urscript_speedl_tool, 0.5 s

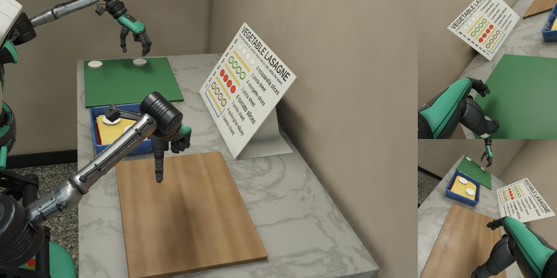R -63 610 773, 0 100 -1, 12 1 99, 96, tips 15 -12 123, 24 104 125, 6 106 125, -10 40 66, -21 39 60. L -240 670 1518, 1 100 -1, -97 1 23, 63, tips 15 -8 124, 24 -85 125, 6 -86 126, -10 -40 66, -21 -39 59. Base. Camera 771, 4 57 82, 100 -6 0

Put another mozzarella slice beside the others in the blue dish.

speedl(in_tool([0.000, 0.000, 0.000, 0.00, 0.00, 0.00]), a=5) # right
rq_move(0) # right
set_thumb([0.000, 0.000, 0.000]) # right
set_index([0.000, 0.000, 0.000]) # right
set_middle([0.000, 0.000, 0.000]) # right
set_ring([0.000, 0.000, 0.000]) # right
set_little([0.000, 0.000, 0.000]) # right
speedl(in_tool([-0.129, 0.019, 0.073, 0.00, -0.02, -0.10]), a=5) # left
rq_move(87) # left
set_thumb([0.000, 0.000, 0.000]) # left
set_index([0.000, 0.000, 0.000]) # left
set_middle([0.000, 0.000, 0.000]) # left
set_ring([0.000, 0.000, 0.000]) # left
set_little([0.000, 0.000, 0.000]) # left
set_base([0.000, 0.000, 0.000])
